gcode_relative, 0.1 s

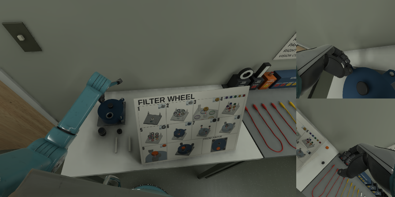R 468 -439 343, 0 0 -100, 92 39 0, 34, tips 15 22 125, 24 72 125, 6 71 125. L 498 334 70, 0 0 -100, -53 -85 0, 19, tips 16 -30 124, 24 -63 125, 7 -65 125. Base. Head 10 52. Camera 121 13 620, 60 11 -79, 18 -98 0

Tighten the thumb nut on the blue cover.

T2 G91 G1 X0.2 Y-0.2 Z0.4 A0.1 B0.1 C-11.3 S2.7
